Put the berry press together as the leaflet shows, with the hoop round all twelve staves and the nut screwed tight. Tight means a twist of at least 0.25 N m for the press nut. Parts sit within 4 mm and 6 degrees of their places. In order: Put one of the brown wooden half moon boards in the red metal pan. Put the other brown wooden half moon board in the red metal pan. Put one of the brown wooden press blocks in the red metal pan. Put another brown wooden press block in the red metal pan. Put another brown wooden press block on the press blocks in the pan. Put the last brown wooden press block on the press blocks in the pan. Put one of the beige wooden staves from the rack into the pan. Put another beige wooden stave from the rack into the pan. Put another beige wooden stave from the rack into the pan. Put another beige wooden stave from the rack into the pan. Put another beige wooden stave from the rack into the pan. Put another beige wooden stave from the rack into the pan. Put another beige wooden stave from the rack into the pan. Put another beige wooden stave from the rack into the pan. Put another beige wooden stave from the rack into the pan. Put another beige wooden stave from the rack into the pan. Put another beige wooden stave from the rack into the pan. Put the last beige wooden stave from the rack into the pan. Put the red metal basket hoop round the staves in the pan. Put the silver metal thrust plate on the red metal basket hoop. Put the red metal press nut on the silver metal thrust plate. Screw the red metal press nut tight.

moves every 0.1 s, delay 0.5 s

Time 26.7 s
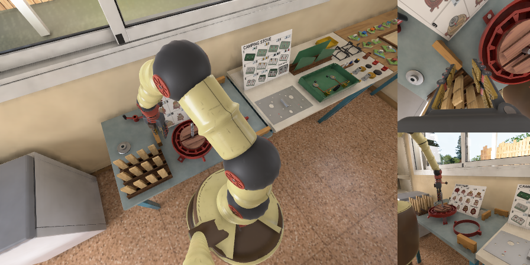C561 R445704359501600500600499491046e491554311

R498501499500492501500
hold
R502498499
hold
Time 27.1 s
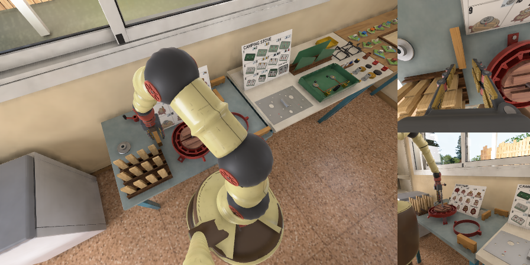C561 R439709358500600500593499536046e486558312

hold
hold
R500508501
R499517503
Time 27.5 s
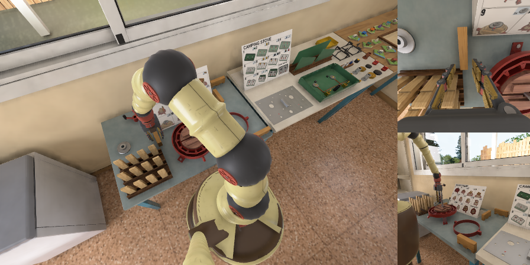C561 R438709358500600500591500542046e486558312

R500522503
R499519502501500500460
R501514500501500500460
R501510499501500500460
hold
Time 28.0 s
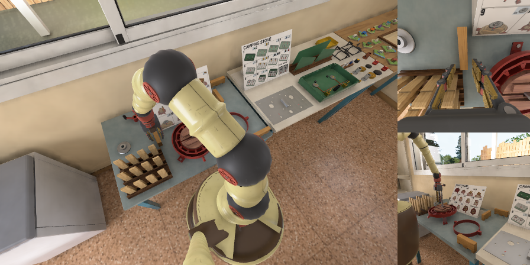C561 R438712358500600500591500542046e484561314

R501500499500500501460
R501498500
R502498500500500500500
hold
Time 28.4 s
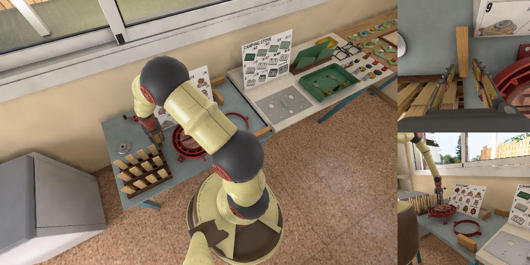C561 R438720359500600501591499542043e481566316

hold
hold
R501498499
hold
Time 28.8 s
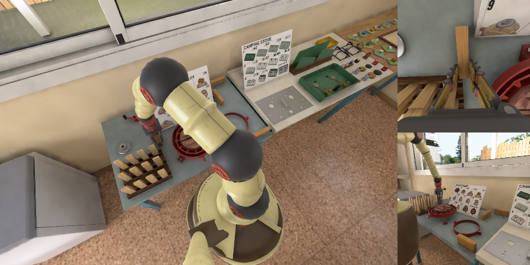C561 R438721359500600501591500542026e481566317

hold
R502486499500501500500
R502472499500502500500
R504455500500505501500
R507447500500509500500
R512443502500520500500
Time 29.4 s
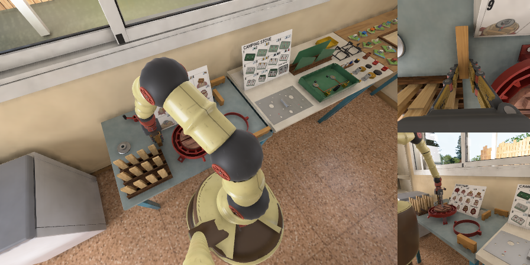C561 R438721359500600501591500542025e481566317

R517446502499531499500
R519451503499540500500
R520456502500544500500
R521461501500546499500
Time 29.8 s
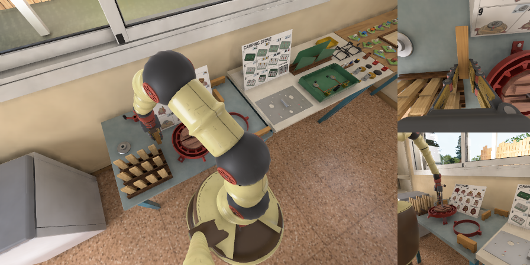C561 R439706359499600501594500535025e488556311

R522464501500546499500
R523466501499546499500
R523466501500546500500
R522466501500547500500
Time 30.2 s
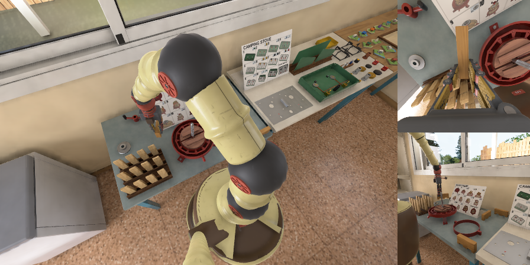C561 R446686359500600501599501484025e499545304

R521467501500546500500
R521470501500546499500
R522473501500546499500
R522478501499546499500
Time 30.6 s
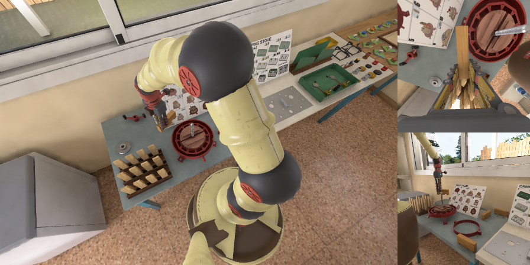C561 R455672359500600500568500427025e509538297

R523485502499546500500
R523502502500546500500
R522518503500544500500
R518535502500538499500
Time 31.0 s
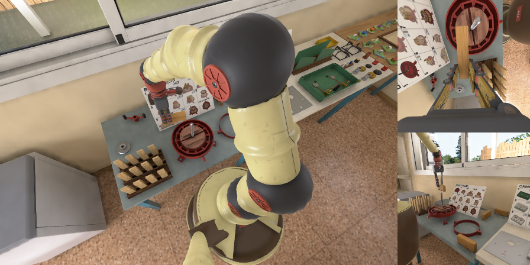C561 R463660358500600500509500400025e516533291

R515545501500532499500
R513549500501526499500
R512546500501521500500
R511539499500517501500
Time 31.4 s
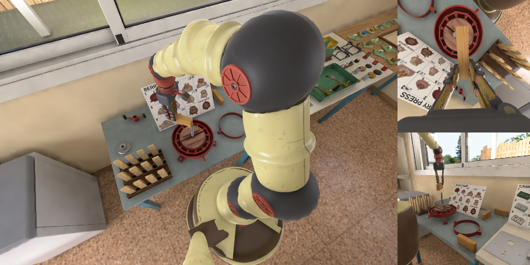C561 R471660359500600499446499416025e520532290

R509531499500513501500
R506522499501510500500
R504515499501507500500
R501507499
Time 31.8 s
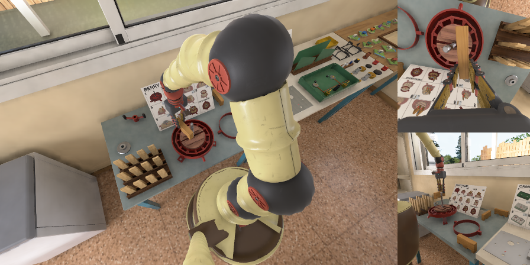C561 R476680360501600499418500443025e516538298

R501501500
hold
hold
hold
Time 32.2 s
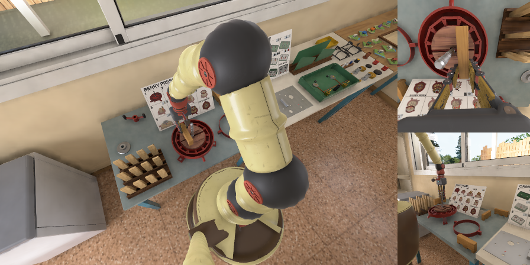C561 R477691359500600500410500457025e513542304

R503500500
R505501500
R507502501
R506502501
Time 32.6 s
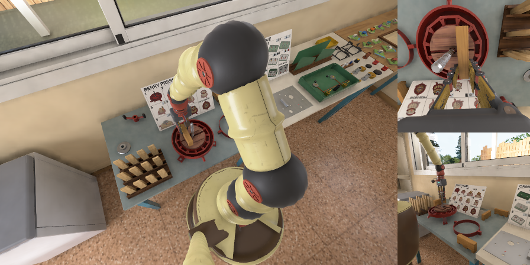C561 R477692360500600500409500458025e513542304

R503504500
R501504499
R501504499
R501504499
R502504499
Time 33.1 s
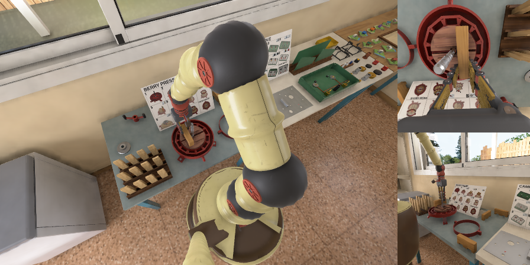C561 R479693360500600500409500458025e513543305

R502504499
R502502499
R501500499
R501499499500500500500
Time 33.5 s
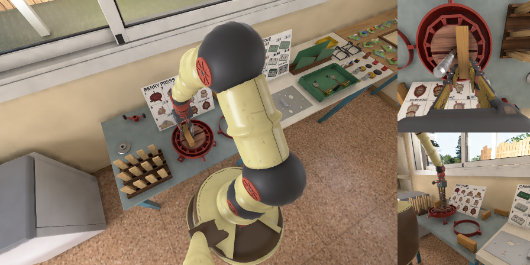C561 R479696360500600500409500458025e512544307

hold
R501499499500500500514
R501499499500500500510
hold
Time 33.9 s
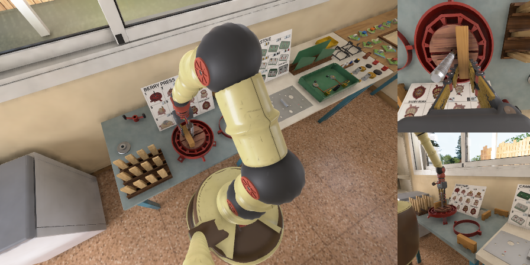C561 R479697360500600499409500458025e512545308

hold
hold
hold
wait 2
R501487500
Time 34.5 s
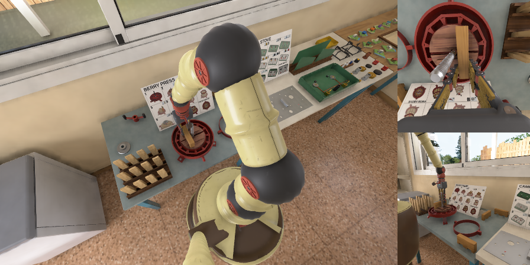C561 R479698360500600499409500458029e512545308

R501473501
R503457503500503500500
R507451506500508500511
R514456518500520500500
R522469528499533500500
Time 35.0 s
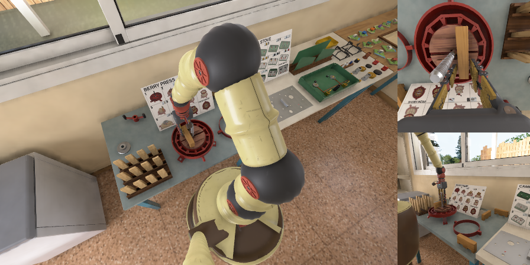C561 R479697360500600499409500458036e512544307

R527488536499542500500
R530502538499546500500
R531510538500547499500
R532511538501547499500
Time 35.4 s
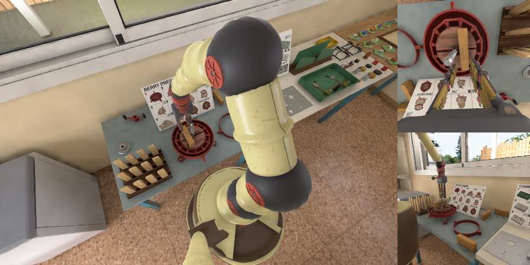C561 R481680362500600500406500465036e519537299

R533513538501547499500
R533514539501547500500
R532514540501547500500
R532514540501546499500
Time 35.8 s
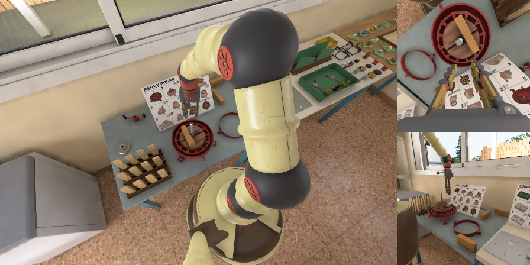C561 R491677377499600499403499524046e521539307

R532514540501546499500
R532514540501547499500
R532514540501547500500
R532514539501547500500
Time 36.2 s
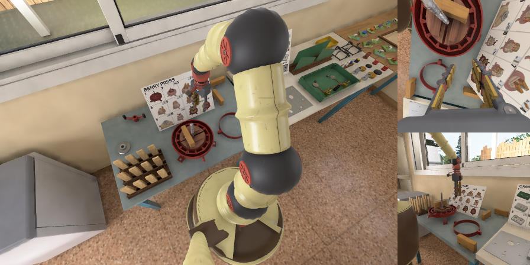C561 R503682394499600499439500579046e525545319

R532514539501547499500
R531515539501546499500
R529520536501544499500
R526525532501540499500
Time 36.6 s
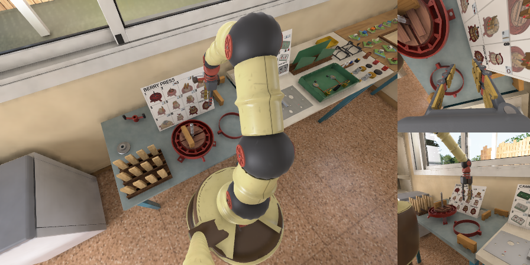C561 R517688412499600499501501600046e529554332

R521527524501532499500
R515526516502522499500
R508522509502513499500
R504515504501506500500
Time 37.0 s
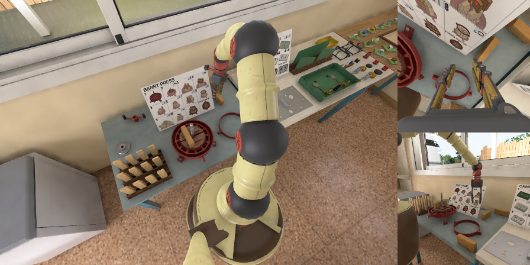C561 R530695428499600499563501578046e535565344

R501507501501502500500
hold
hold
hold
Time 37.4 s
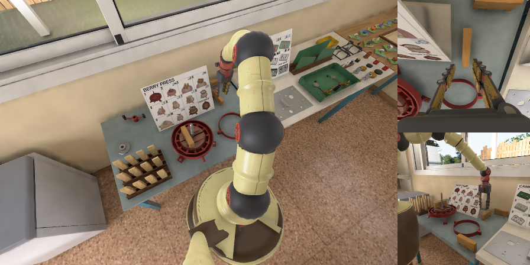C561 R539706437500600500589500547047e538575352

R500499499
R500499499
R499499498
hold
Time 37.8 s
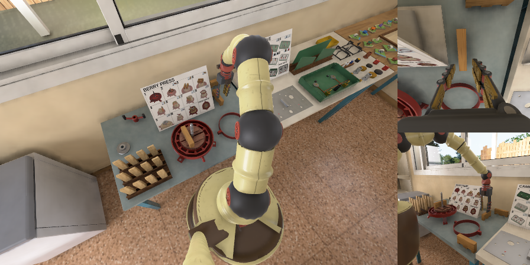C561 R540709438500600500590500544047e538577353

hold
R499498499
hold
hold
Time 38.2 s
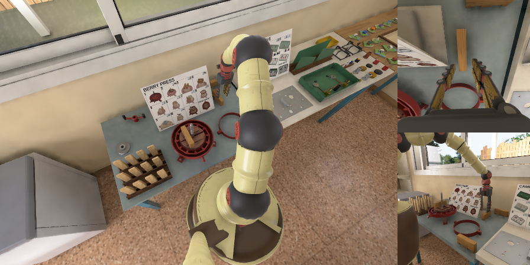C561 R540710438500600501590500544047e538577353

R499507499500501500500
R499516498
R499521498
R499519499501500500460
R499514499501500500460
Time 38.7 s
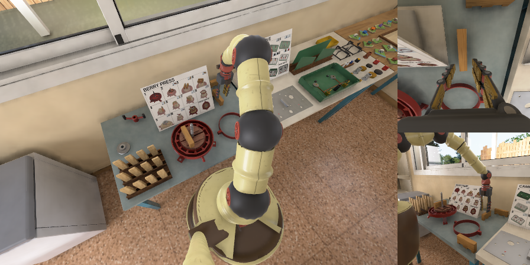C561 R539710438500600501590500544047e538577353

R499509498500500500460
R500503499
hold
R500498499501500500460
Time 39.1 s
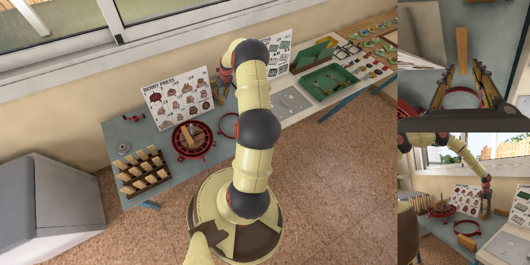C561 R539718438500600500590500543047e538582355

hold
hold
hold
hold
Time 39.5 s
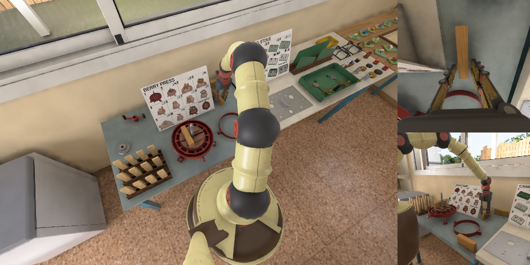C561 R539721438500600500590500543032e538584357

hold
hold
hold
R499497498
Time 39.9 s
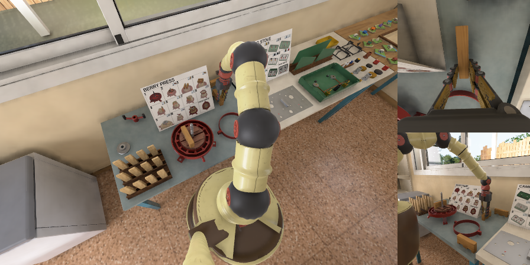C561 R539721438500600501590500543025e538583356

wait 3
R500485499
R499471498500499500500
R498455498500498500500
R497447496500497500500
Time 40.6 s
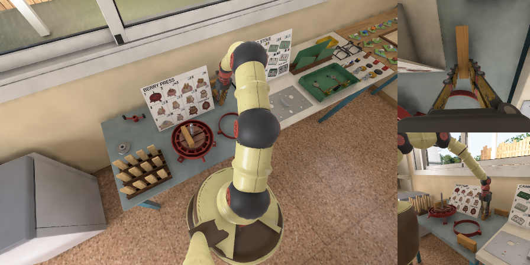C561 R539721438500600501590500543025e538583356

R497443497500496500500
R496443497500496500500
R497443496499496500500
R497441495499495500500
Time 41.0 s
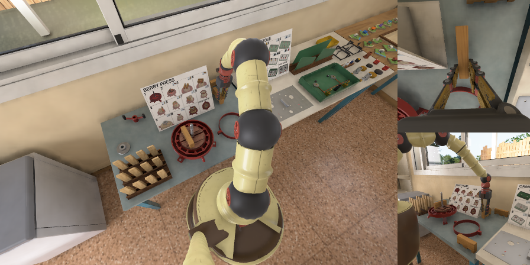C561 R539711437500600501590500544025e538577353

R497441495499495500500
R495443493500492500500
R491447487500484500500
R486452479500473500500
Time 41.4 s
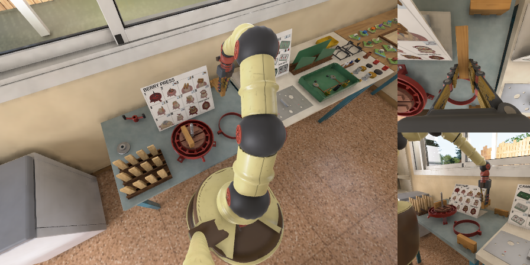C561 R538688436500600501587500549025e537564345

R481463471499463500500
R478476466499457500500
R477488463499455500500
R477494463500454500500
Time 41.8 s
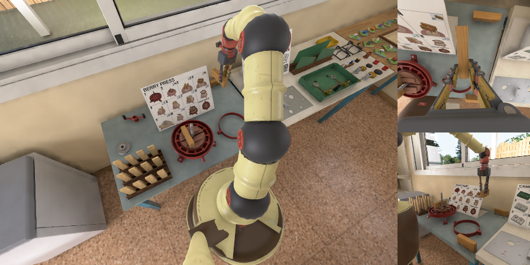C561 R535666433500600501580500560025e536554335

R477498463500454500500
R478499463499454500500
R477497465499454500500
R478497465499454500500
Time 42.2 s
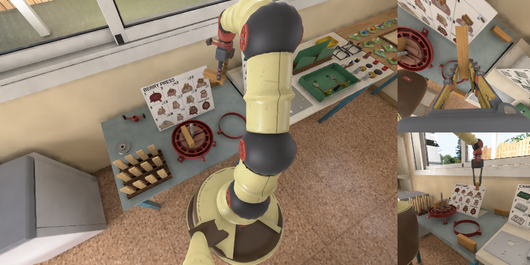C561 R526655421500600501534499594025e533544323

R478498466499454501500
R478499465499454501500
R478499464499455501500
R478499463500455500500
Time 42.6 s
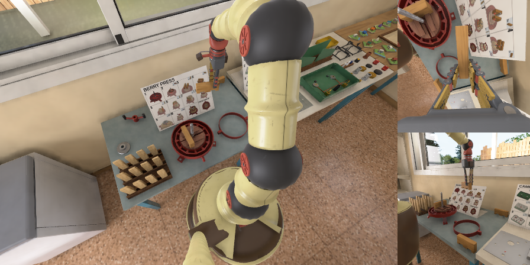C561 R516655406500600500468500595025e530539312

R477499463500454500500
R477502464499454500500
R478510465499455500500
R480521467499457501500
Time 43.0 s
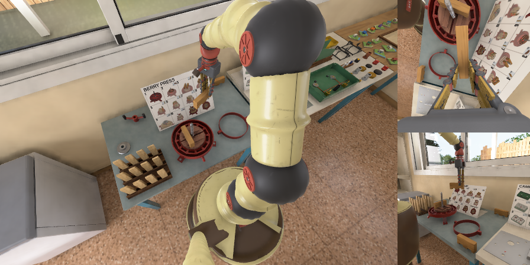C561 R507655391500600500417500555025e528535302

R485535475499466501500
R491545484499478501500
R496550492499489500500
R500549497
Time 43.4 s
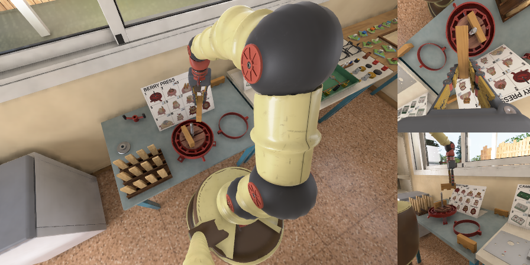C561 R497657376501600500400501493025e527532293

R502542499
R502533499
R502523499501501501500
R502515499
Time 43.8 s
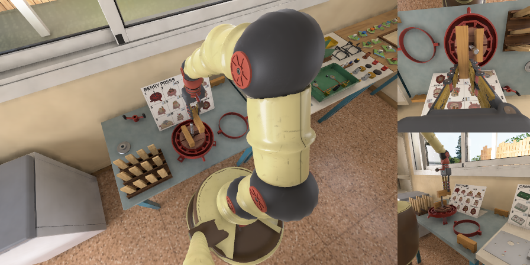C561 R493675368501600499409500458025e523536298

R502507500
hold
hold
hold
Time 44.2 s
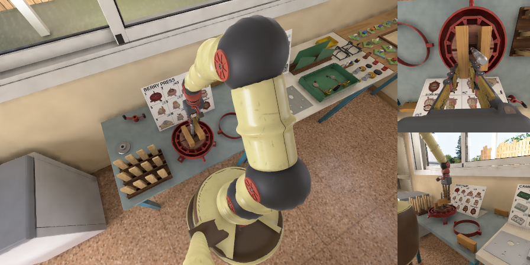C561 R493690367500600499410500457025e520542306

hold
hold
R503498500
hold
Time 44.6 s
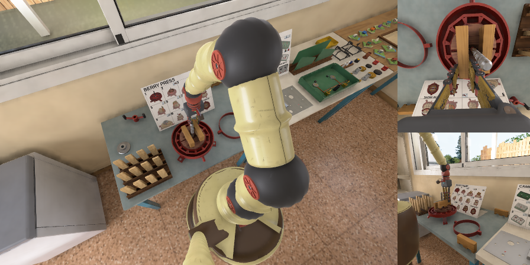C561 R493693368500600500409500458025e519543308

hold
R501499500
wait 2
R500499498
R499500496
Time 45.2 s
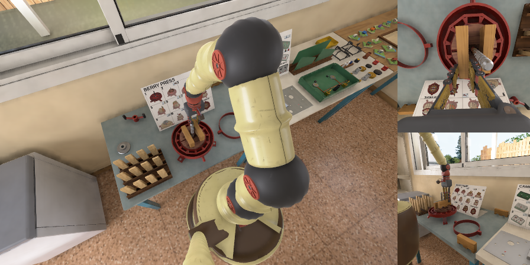C561 R493693368500600500409500458025e519543308

R499502496
R500503497
R501504498
R501504499
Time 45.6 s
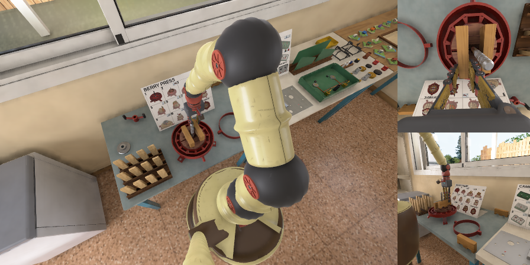C561 R493693368500600500409500458025e519543308

R501504499
R501504499
R501504499
R501502499
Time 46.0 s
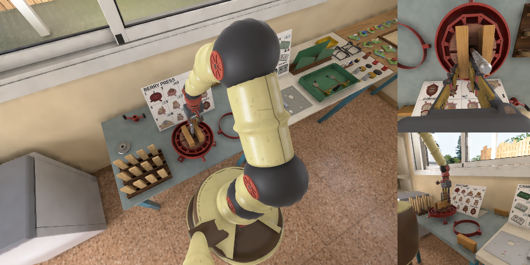C561 R492695367500600500409500458025e518544309

hold
hold
R502500499499500500514
R502500499500500500510
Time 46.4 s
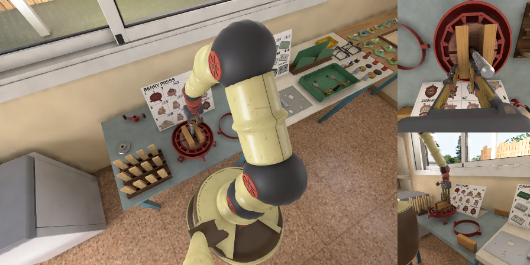C561 R492697367500600500409500458025e518545310

hold
hold
hold
hold
hold
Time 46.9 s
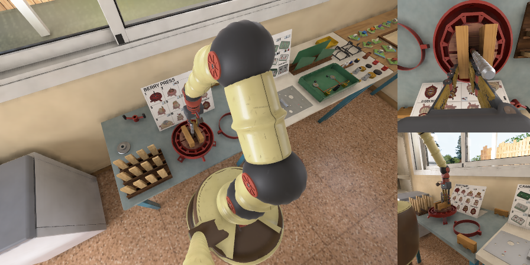C561 R492697367500600500409500458025e518545310

hold
R501485499
R501470499
R500454499
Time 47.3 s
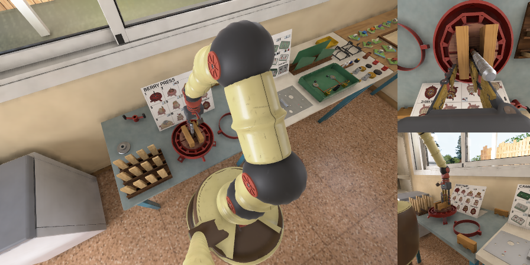C561 R493698367500600500409500458035e518545310

R501446498
R501441499
R504442500499501500511
R515449502499506500500
R528460504499511500500
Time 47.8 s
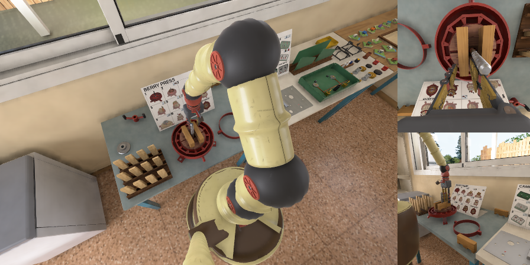C561 R493690366500600500409500458035e521540303

R542483504499516500500
R551504504499520500500
R555520503499521499500
R555524504500521499500
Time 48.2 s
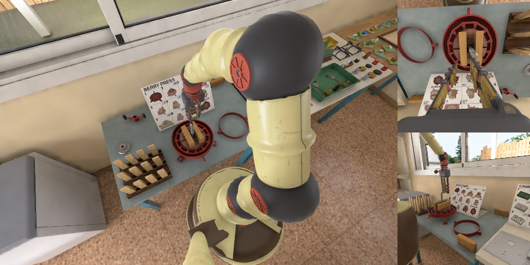C561 R493667367500600500409500459036e527532291

R555525502500521499500
R555524501500521499500
R554525501500520499500
R554526501500520498500
